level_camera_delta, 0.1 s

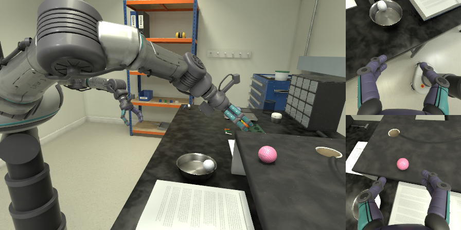R 162 148 436, 76 64 7, 8 0 -100, 56, tips 0 -34 96, 8 33 97, -8 33 97. L -151 267 748, 49 76 -44, -67 1 -74, 53, tips 0 33 96, 8 -32 97, -8 -32 97. Camera 433, 1 30 95, 100 -2 0

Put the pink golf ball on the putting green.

R495493499500500500501t500500500i500500500m500500500 L500500500500500500501t500500500m500500500
